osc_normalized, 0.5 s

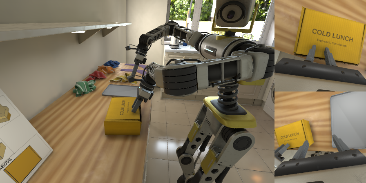R 453 -223 185, 32 16 -93, 0 -99 -17, 80. L 445 45 96, 42 0 -91, -1 -100 0, 30. Base. Camera 448 740 487, -2 -92 -40, -100 1 2

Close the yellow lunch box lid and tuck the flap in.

[0.000, 0.000, 0.000, 0.000, 0.000, 0.000, -0.46, -0.008, 0.004, -0.039, 0.000, 0.000, 0.000, 0.46, 0.000, 0.000, 0.000]
